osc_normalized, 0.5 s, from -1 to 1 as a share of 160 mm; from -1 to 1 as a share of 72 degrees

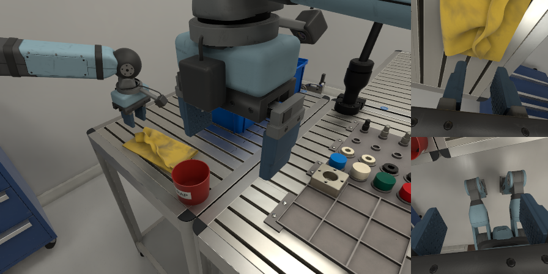R 508 60 306, 0 0 -100, 0 -100 0, 94. L 617 529 94, -2 15 -99, -98 -18 0, 34. Camera 351 -69 456, 55 59 -59, 70 -71 -6

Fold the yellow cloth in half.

[0.000, 0.000, 0.000, 0.000, 0.000, 0.000, -1.00, 0.007, 0.036, 0.001, 0.007, 0.006, -0.014, 0.28]
